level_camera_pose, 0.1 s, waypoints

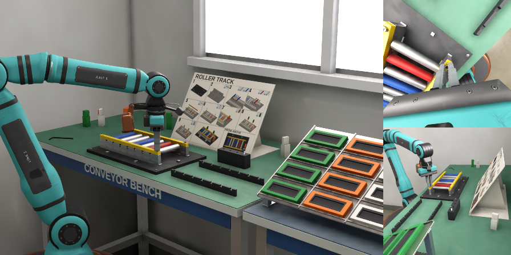R -127 609 2062, 0 100 0, 6 0 -100, 8. Base. Camera 1508, 0 25 97, 100 1 0
R468652766500600500506500400008 B500500500

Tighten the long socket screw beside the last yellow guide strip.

R468652766500600500465500406000 B500499500
